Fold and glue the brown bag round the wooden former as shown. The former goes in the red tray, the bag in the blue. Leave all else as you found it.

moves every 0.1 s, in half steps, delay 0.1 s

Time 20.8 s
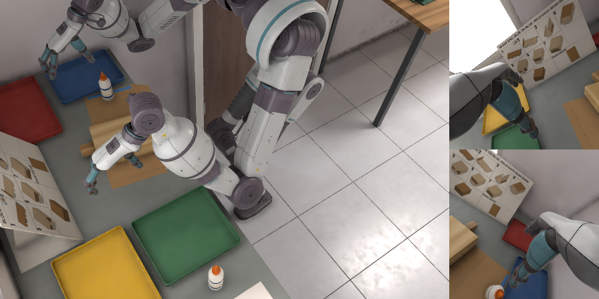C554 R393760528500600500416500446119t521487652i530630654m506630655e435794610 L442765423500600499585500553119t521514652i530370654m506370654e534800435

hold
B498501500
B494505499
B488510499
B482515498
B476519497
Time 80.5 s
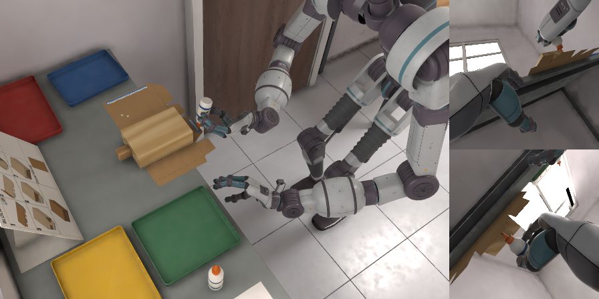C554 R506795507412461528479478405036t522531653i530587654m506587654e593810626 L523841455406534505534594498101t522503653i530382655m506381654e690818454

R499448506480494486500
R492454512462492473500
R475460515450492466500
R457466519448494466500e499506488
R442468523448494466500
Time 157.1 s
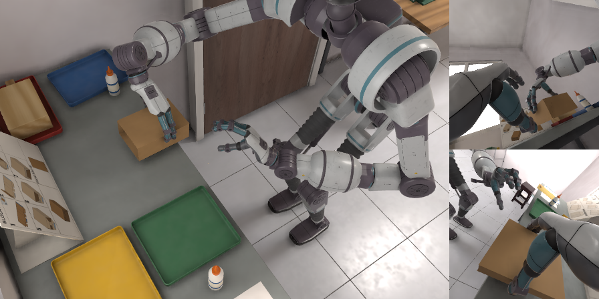C554 R466791495498600503557503418119t522476646i530634651m505632653e499773603 L519794481402514514514599498106t522505653i530379655m505379654e686812453

hold
R498500499
hold
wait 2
R494488499500526500500
R482474500499550502500
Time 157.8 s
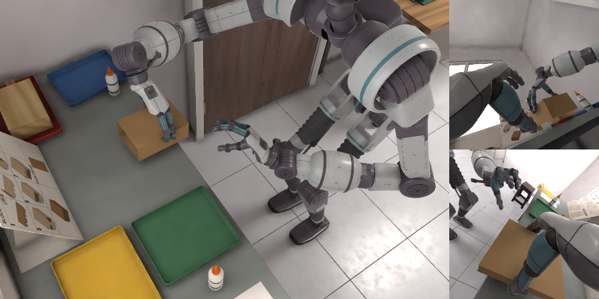C554 R466791494498600503556503417119t522476646i530634651m505632653e499773603 L519794481402514514514599498106t522505653i530379655m505379654e686812453

R468466502498562504500
R453466501496562503500
R437466500496562503500
R421468502496562503500
R410470502496562503500t498506501m501496501
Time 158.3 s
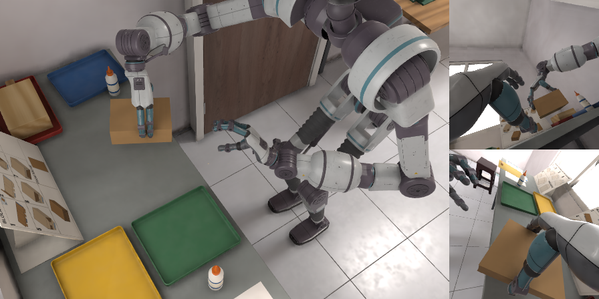C554 R455783495498600503505503400119t522476646i530634651m505632653e501772608 L519794481402514514514599498106t522505653i530379655m505379654e686812453

R399472506496562503500
R390472511496564503500
R386474515496564503500
R383478521498562504500
R379482528498562504500
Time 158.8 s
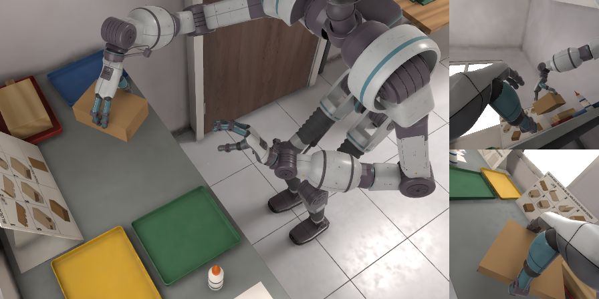C554 R428776497499600502452501413119t521476645i530634651m506632653e497770605 L519794481402514514514599498106t522505653i530379655m505379654e686812453

R380486537498562504500
R384488546498564504500
R393492555498564504500
R399496564498562504500
R411500577499562502500
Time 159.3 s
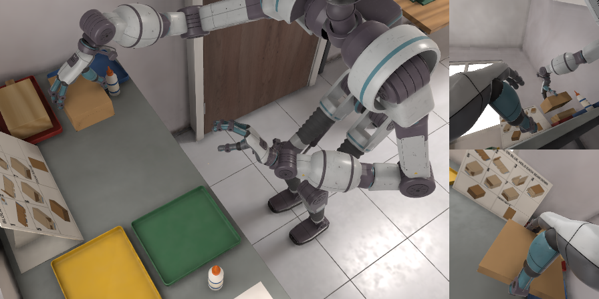C554 R399773509500600500413500451119t521476645i530634651m506632653e492767598 L519794481402514514514599498106t522505653i530379655m505379654e686812453

R422502586499562502500t500505501i498488503
R437506596499564502500
R451510605500564500500
R467516613500562500500
R480518617501562498500e512498530
